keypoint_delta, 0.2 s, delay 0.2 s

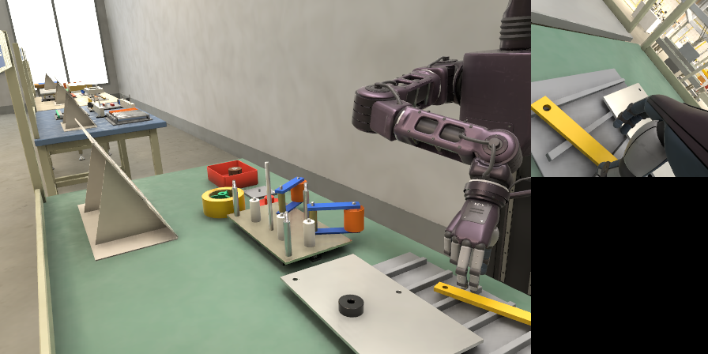R 308 376 601, 0 100 1, -69 0 -73, 45, tips 13 11 105, 20 68 106, 6 68 105, -8 34 55, -18 33 50. Base. Camera 445, -2 30 95, 100 7 0

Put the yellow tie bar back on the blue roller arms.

R500504501502500504496500498t500500500i500500500l500500500 B500500500
